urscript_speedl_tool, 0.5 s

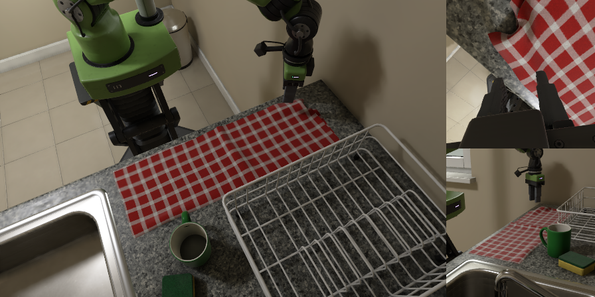R 152 615 529, 0 100 -1, -11 -1 -99, 37. Camera 1598, -4 87 50, 100 5 0

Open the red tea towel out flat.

speedl(in_tool([0.051, 0.013, 0.072, -0.06, 0.00, -0.04]), a=5)
rq_move(153)
